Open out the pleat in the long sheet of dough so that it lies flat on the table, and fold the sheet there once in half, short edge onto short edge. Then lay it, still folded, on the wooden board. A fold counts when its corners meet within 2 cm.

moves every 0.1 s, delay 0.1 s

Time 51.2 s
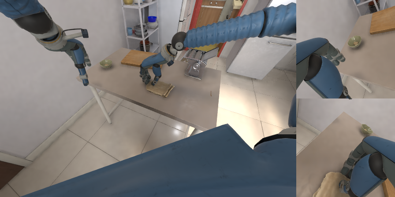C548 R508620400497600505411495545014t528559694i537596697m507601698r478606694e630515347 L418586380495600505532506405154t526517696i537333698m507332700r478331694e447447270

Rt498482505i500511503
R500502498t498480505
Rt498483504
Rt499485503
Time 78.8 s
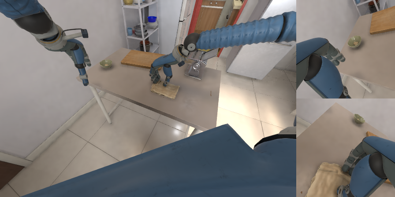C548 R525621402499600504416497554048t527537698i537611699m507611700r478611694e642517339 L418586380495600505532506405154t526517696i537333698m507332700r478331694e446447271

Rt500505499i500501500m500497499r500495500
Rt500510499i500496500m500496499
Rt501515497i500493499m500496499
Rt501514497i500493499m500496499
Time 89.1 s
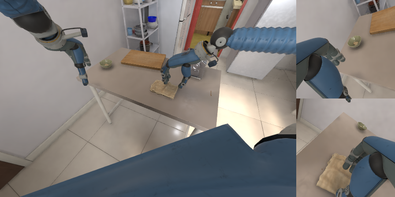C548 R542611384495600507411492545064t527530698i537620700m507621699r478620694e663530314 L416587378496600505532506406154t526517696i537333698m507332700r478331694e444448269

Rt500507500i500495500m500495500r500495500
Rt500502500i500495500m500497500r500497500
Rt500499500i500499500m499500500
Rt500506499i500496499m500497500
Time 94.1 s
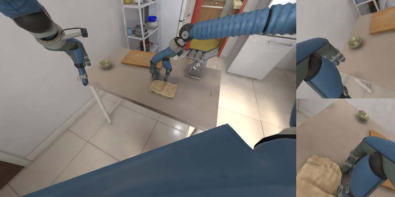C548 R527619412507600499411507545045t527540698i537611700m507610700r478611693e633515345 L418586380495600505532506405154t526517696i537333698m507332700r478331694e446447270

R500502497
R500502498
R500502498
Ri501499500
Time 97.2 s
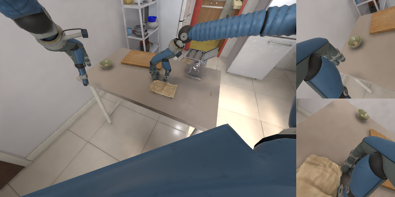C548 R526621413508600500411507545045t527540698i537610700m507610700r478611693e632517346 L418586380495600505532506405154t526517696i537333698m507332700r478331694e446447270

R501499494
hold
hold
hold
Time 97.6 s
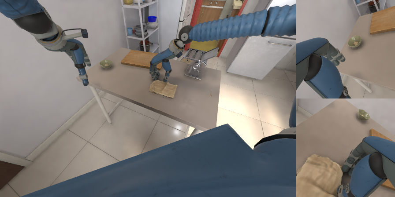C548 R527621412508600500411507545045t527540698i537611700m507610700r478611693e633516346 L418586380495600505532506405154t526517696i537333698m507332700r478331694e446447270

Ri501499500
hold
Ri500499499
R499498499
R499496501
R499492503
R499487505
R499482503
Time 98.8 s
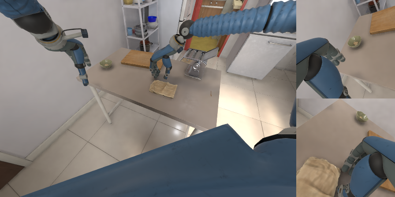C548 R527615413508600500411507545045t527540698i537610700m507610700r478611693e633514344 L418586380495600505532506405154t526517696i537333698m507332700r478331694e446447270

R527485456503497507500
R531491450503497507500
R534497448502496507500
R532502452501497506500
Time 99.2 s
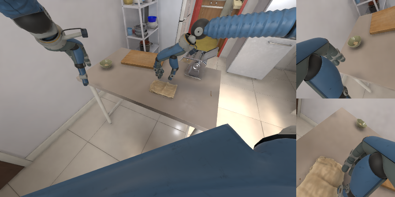C548 R534609401500600505410498543045t527540698i537610700m507610700r478611693e649518333 L418586380496600505532506405154t526517696i537333698m507332700r478331694e446447270

R527506458500498505500
R520509468500499504500
R514509478
R509507488
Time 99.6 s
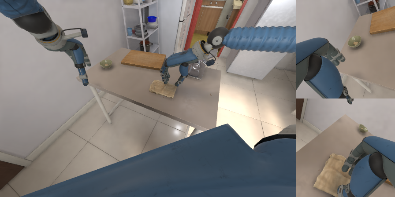C548 R540612387493599508409490540045t527540698i537610700m507610700r478611693e661529317 L416588379496600505532506406154t526517696i537333698m507332700r478331694e444449270

hold
hold
R500499498
R500499498499500499500
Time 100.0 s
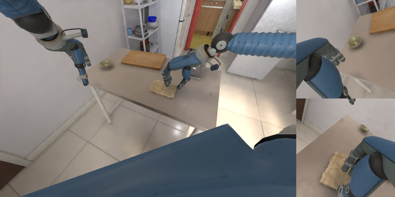C548 R543615385492599507409490540045t527540698i537610700m507610700r478611693e664532314 L416588379495600505532506406154t526517696i537333698m507332700r478331694e444449270

hold
R499498500t500503501i500496500m500496500r500496500
R496498505
R492498511t500504500i500494500m500495500r500495500
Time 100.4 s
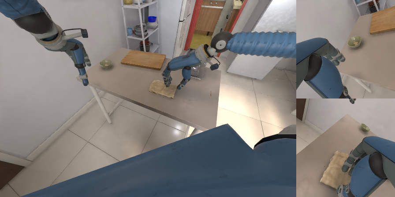C548 R543615384493600506409491540044t527540698i537609700m507609700r478610693e663531314 L416588379495600505532506406154t526517696i537333698m507332700r478331694e444449270

R486499519499501498500t500506500i500494500m500495500r500495500
R481501524499502497500t500506500i500494500m500495500r500495500e473484534
R479504525i500494500m500495500r500495500
R480508522t500505500m500495500r500495500
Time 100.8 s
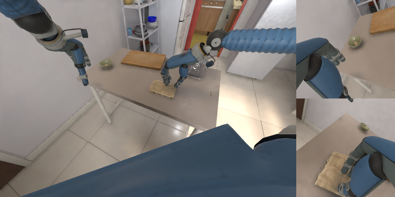C548 R539615389494600505409493541030t527546698i537602700m507603700r478604693e658528321 L415588379495600505532506406154t526517696i537333698m507332700r478331694e444449270

R485511515t500503499i500497499m500499500
R490512509t500511497i500493498m500497499
R496513504t500503499i500498499m500499499
R498512501t500507498i500496499m500497499
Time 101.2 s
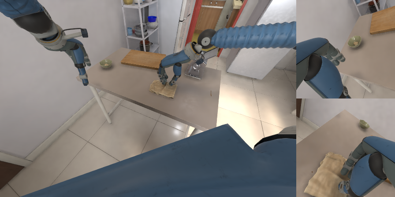C548 R537616396496600504409495542019t527552697i537596699m507599699r478599693e654523328 L418586380495600505532506405154t526517696i537333698m507332700r478331694e446447270

R500510499t501510497i500494498m500496499
R499508499t501512497
Rt501507498
Rt498488504i500508503m500503502
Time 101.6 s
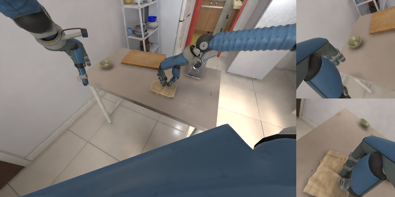C548 R536620397496600505410494542002t528564694i537589697m507595698r478599693e653523329 L418586380495600505532506405154t526517696i537333698m507332700r478331694e446447270

Rt498484505i500510503m500504502
Rt498484504i500511503m500505502
Rt499489503i500511503
Rt499492502m500504502
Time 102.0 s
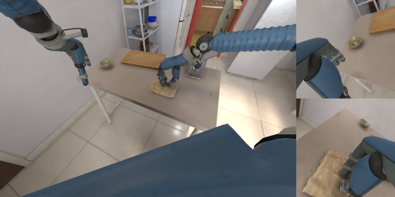C548 R536620397495600506410493542016t526553698i537595699m507596699r478599693e653523330 L418586380495600505532506405154t526517696i537333698m507332700r478331694e446447271

R500501498t500499500i500505501m500502501r500496500
Rt501507498i500499500m500499500r500493500
Rt501513497i500495499m500497499
Rt502520494i500491497m500495498
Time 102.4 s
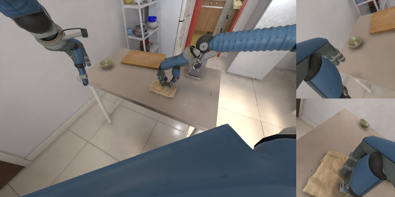C548 R536620397495600506410493542016t527554698i537595699m507597699r478594694e653524329 L418586380495600505532506405154t526517696i537333698m507332700r478331694e446447271

R501501498t502524492i500488496m500493498
Rt502519493i500489496
R501500498
Ri499489497m500496499r500499500
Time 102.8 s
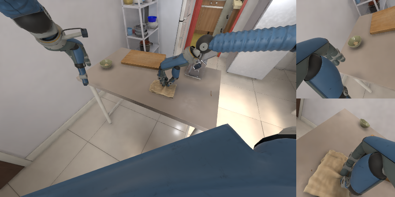C548 R536621397495600506410493542000t528566695i537592698m507592698r478592693e653524329 L418586380495600505532506405154t526517696i537333698m507332700r478331694e446447271

hold
Rt501516494r500498500
Rt502517494i500488496m501496499
hold
Rr500499500
R500501498t501517494i499487496m500496498r500499500
hold
R501500498t501518493r500499500
R501499498m500495498
Rr500499500
R501498498m500496499
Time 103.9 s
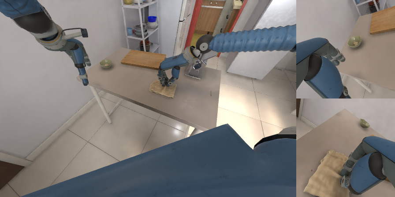C548 R536621397495600506410493542000t528566695i537591699m507589697r478588693e653524329 L418586380495600505532506405154t526517696i537333698m507332700r478331694e446447271

hold
R501497499
R500497499i500486495
R499495499t502519493
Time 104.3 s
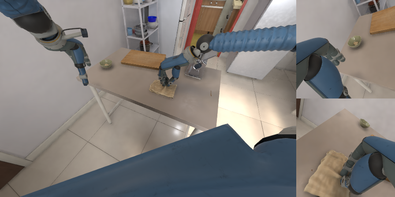C548 R536620397495600506410493542000t527566695i537591699m507589698r478588693e654524329 L418586380495600505532506405154t526517696i537333698m507332700r478331694e446447271

R499493499
R499491499
R499488499m500496498r500499500
R499486499
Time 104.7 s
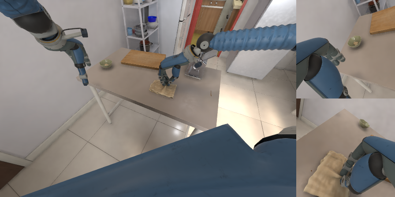C548 R536619397496600506410494542000t528567696i538591699m507588698r478588693e653523329 L418586380495600505532506405154t526517696i537333698m507332700r478331694e446447271

R499484499
R499484498
R499488498
hold
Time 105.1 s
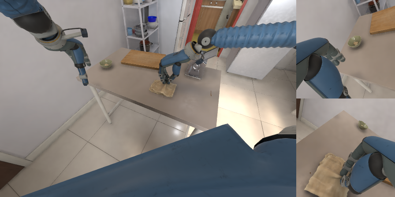C548 R536614397495600506410493542000t528567696i538591699m507587697r478587693e654522328 L418586380495600505532506405154t526517696i537333698m507332700r478331694e446447271

hold
hold
R499494499
R498490500
R496484500
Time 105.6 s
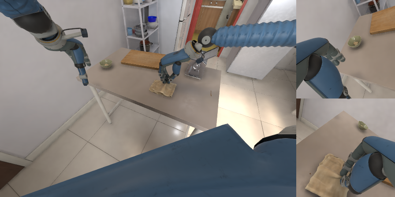C548 R536614397496600505410494542000t528567696i538591699m507587697r478587693e654522328 L418586380495600505532506405154t526517696i537333698m507332700r478331694e446447271

R495481500e495497505
R494479500e495497505
R495478500
R495477500
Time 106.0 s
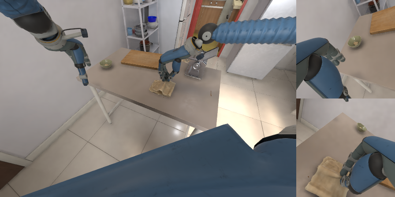C548 R535609397496600506410494542000t528567696i538591699m507587697r478587693e654521328 L418586380495600505532506405154t526517696i537333698m507332700r478331694e446447271

R495476500
R495475500
R495476500
R495477500
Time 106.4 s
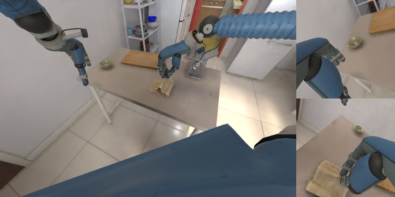C548 R533601398495600506410493542000t528567696i538591699m507587697r478587693e653518328 L418586380495600505532506405154t526517696i537333698m507332700r478331694e446447271

R496479500
R496481500
R496484501
R497489500
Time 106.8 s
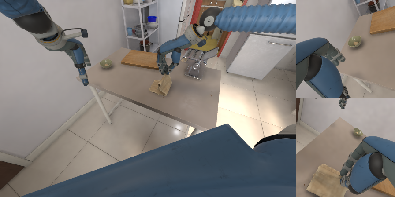C548 R532596398495600506410493542000t528567696i538591699m507587697r478587693e652516329 L418586380495600505532506405154t526517696i537333698m507332700r478331694e446447271

hold
hold
hold
hold
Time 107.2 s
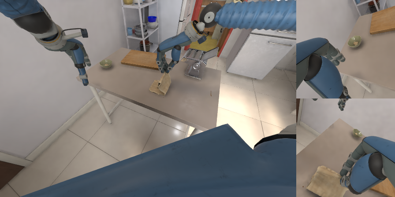C548 R532594399496600506410494542000t528567696i538591699m507587697r478587693e651515329 L418586380495600505532506405154t526517696i537333698m507332700r478331694e446447271

hold
hold
hold
hold
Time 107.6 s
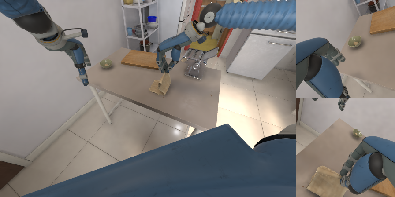C548 R532594399496600506410494542000t528567696i538591699m507587697r478587693e651515329 L418586380495600505532506405154t526517696i537333698m507332700r478331694e446447271

hold
hold
hold
hold
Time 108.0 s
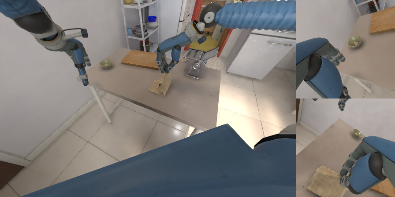C548 R532594399496600506410494542000t528567696i538591699m507587697r478587693e651515329 L418586380495600505532506405154t526517696i537333698m507332700r478331694e446447271

hold
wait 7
R496497501
R492497503500500501500
R487497505501500502500
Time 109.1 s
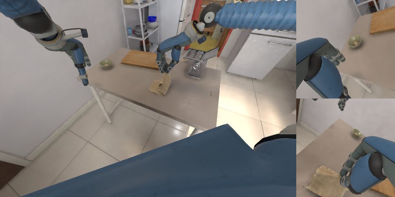C548 R531594399495600506410494542000t528567696i538591699m507587697r478587693e651515329 L418586380495600505532506405154t526517696i537333698m507332700r478331694e446447271

R484497506
R481497507502500503500
R480497508502500503500
R478497509502500504500
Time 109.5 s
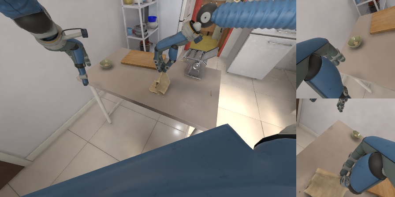C548 R527594401494600506410492542000t528567696i538591699m507587697r478587693e648514332 L418586380495600505532506405154t526517696i537333698m507332700r478331694e446447271

R478498509502500504500e486502514
R477498509502500504500e486503514
R477499510503500504500
R477498510503500504500
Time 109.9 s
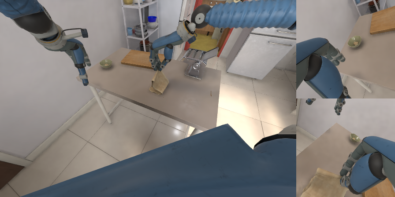C548 R519594405490599508410488542000t528567696i538591699m507587697r478587693e643513336 L418586380495600505532506405154t526517696i537333698m507332700r478331694e446447270

R478498509503500504500
R479497508502500504500
R480497507502500504500
R483497506
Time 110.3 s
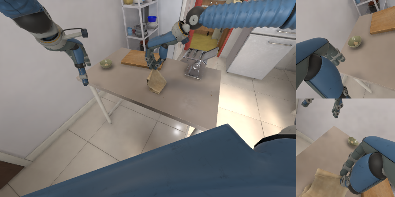C548 R513594408487599509410484541000t528567696i538591699m507587697r478587693e640512339 L418586380495600505532506405154t526517696i537333698m507332700r478331694e446447270

R485498504502500503500
hold
hold
hold
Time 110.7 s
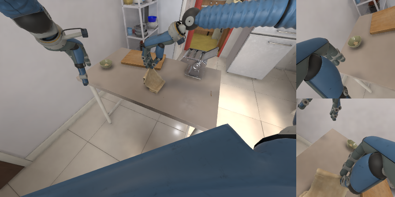C548 R508594410484598511411481541000t528567696i538591699m507587697r478587693e637512341 L418586380495600505532506405154t526517696i537333698m507332700r478331694e446447270

hold
hold
hold
R499498499
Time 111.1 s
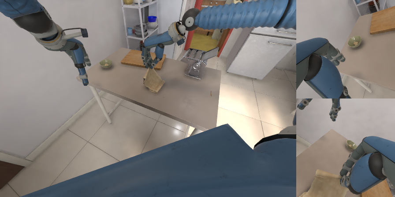C548 R508593410483598511411480541000t528567696i538591699m507587697r478587693e637512341 L418586380495600505532506405154t526517696i537333698m507332700r478331694e446447270

hold
hold
hold
hold
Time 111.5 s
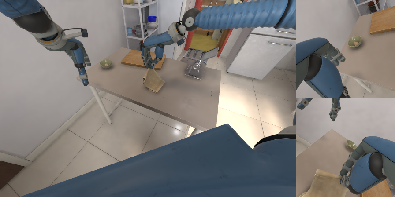C548 R508594410483598511411480541000t528567696i538591699m507587697r478587693e637512341 L418586380495600505532506405154t526517696i537333698m507332700r478331694e446447270

hold
R500501498501500501500
R501504497501500503500
R503509496502500505500
R505512496503500506500
R507513495503500507500
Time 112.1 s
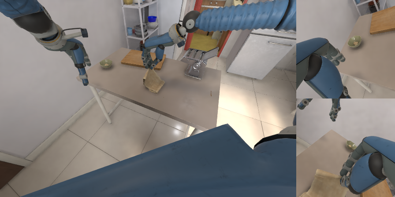C548 R508595410481597512411478541000t528567696i538591699m507587697r478587693e639514340 L418586380495600505532506405154t526517696i537333698m507332700r478331694e446447270

R508513494503500507500
R508513493503500507500
R508512493503500506500
R508512494503500506500
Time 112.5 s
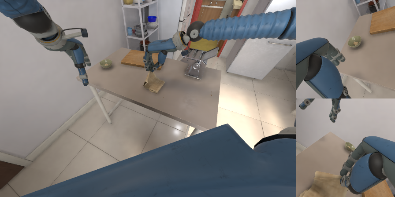C548 R510600409473595516414469540000t528567695i538591699m507587697r478587693e644519337 L418586380495600505532506405154t526517696i537333698m507332700r478331694e446447270

R507512494502500505500
R505512495502500504500e508517496
R503510496501500503500
R501507497
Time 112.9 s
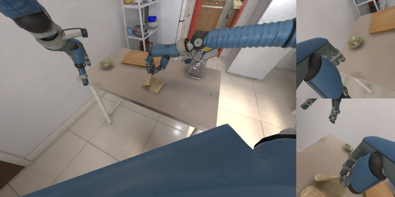C548 R512604408468593519416463539000t528567695i538592699m507587697r478587693e649523334 L418586380495600505532506405154t526517696i537333698m507332700r478331694e446447270

hold
hold
hold
hold
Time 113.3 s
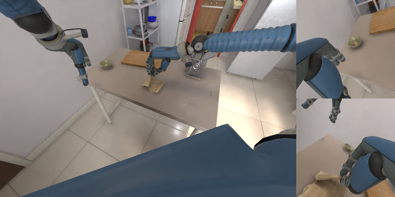C548 R512606408466592519416461539000t528567695i538592699m507587697r478587693e650526333 L418586380495600505532506405154t526517696i537333698m507332700r478331694e446447271

hold
hold
R498498498
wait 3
R499492498
R499485498
